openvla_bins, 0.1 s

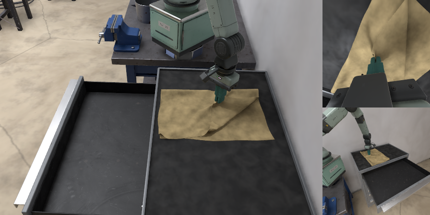R 214 -34 1076, 0 73 68, 68 50 -54, 2. Camera 850, 0 -73 -68

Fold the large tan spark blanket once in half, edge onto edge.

130 127 124 128 128 128 5
